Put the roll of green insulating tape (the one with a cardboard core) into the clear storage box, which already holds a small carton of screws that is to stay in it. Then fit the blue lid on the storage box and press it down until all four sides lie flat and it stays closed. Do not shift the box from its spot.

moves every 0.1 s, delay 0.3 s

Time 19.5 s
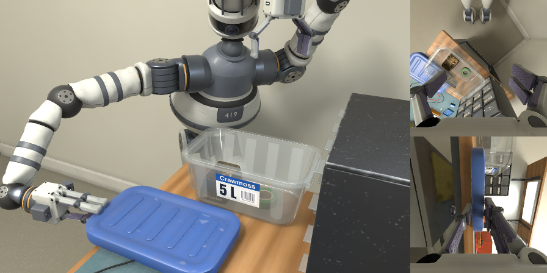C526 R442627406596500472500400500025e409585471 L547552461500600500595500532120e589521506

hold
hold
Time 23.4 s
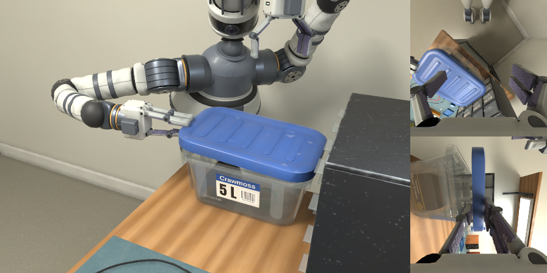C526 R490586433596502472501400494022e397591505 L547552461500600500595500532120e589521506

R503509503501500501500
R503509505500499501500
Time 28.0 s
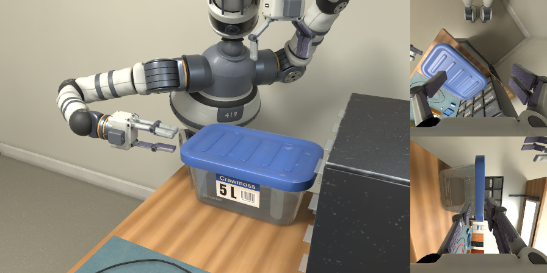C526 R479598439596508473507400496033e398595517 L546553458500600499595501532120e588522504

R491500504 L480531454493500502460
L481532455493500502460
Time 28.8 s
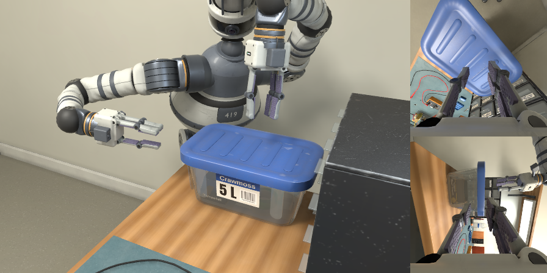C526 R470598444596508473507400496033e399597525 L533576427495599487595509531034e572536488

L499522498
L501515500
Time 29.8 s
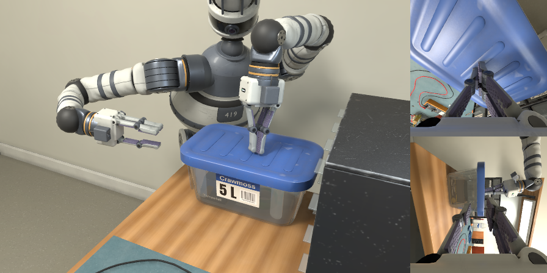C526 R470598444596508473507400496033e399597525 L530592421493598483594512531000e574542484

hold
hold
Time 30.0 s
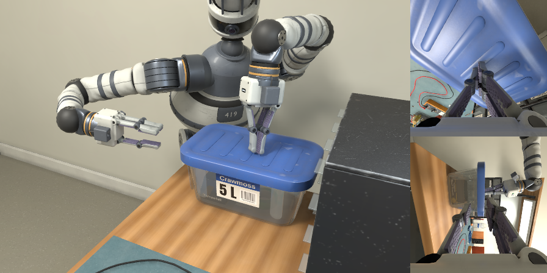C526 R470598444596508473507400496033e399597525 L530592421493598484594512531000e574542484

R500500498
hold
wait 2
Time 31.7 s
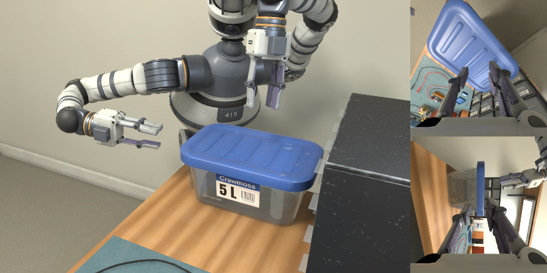C526 R470598443596508473507400496033e399597524 L534568433494598482595512531046e578531492

hold
hold
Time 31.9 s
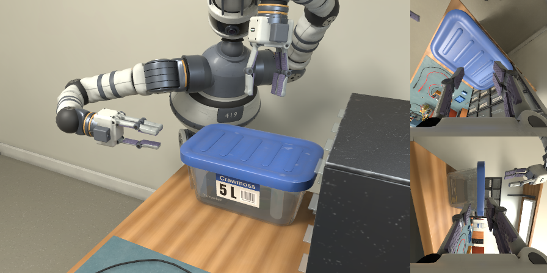C526 R470598443596508473507400496033e399597524 L535562436494598483595511531061e579528495

hold
hold
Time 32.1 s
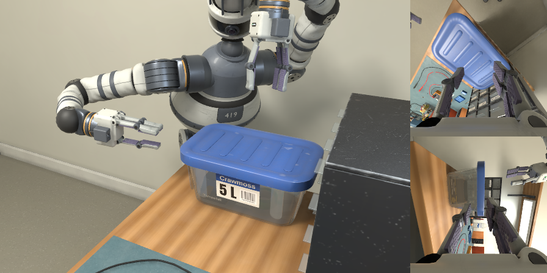C526 R470598443596508473507400496033e399597524 L536561438494598483595511531061e580527496

hold
hold
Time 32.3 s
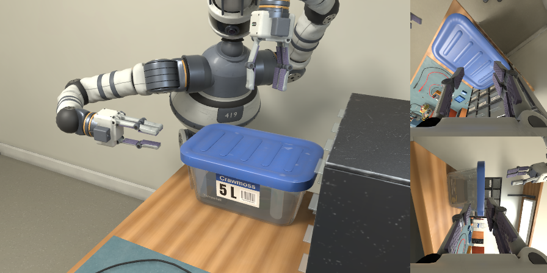C526 R470598443596508473507400496033e399597524 L536561438494598484595511531061e579527496

hold
hold
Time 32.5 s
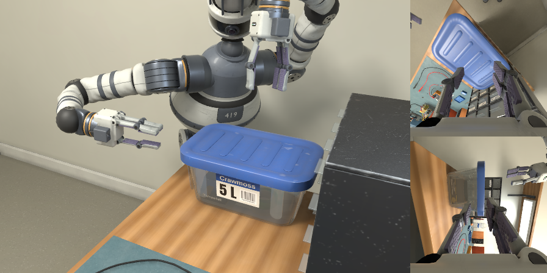C526 R470598443596508473507400496033e399597524 L536561438494598484595511531061e579527496

hold
hold
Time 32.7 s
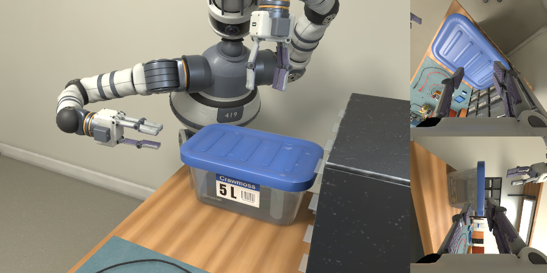C526 R470598443596508473507400496033e399597524 L536561438494598484595511531061e579527496

hold
hold
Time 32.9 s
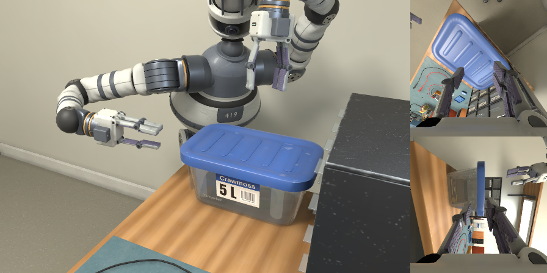C526 R470598443596508473507400496033e399597524 L536561438494598484595511531061e579527496

done
